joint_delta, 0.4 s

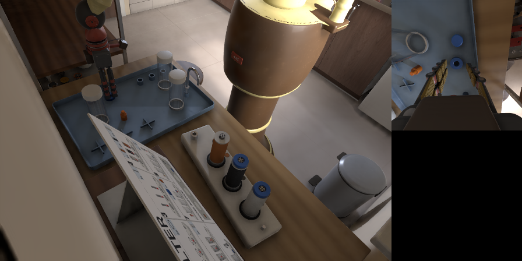R joints 15 48 34 65 1 33 -9, 669 -174 52, 0 0 -100, -12 -99 0, 54. Torso joints 379. Base. Camera 873 583 720, -42 -48 -77, -81 58 8

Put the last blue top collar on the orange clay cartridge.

R498499501501499499503500 B500500500
